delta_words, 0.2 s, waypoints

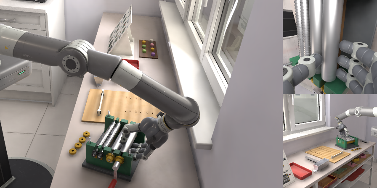R 33 755 804, -61 77 19, 73 64 -22, 27, tips 0 -26 176, 30 25 178, 0 24 179, -30 24 178. Base. Camera 858, 6 54 84, 99 -10 0

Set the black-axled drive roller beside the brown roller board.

R left 1 tipaway 0 close 6t500506498i500497499m500494499r500496498
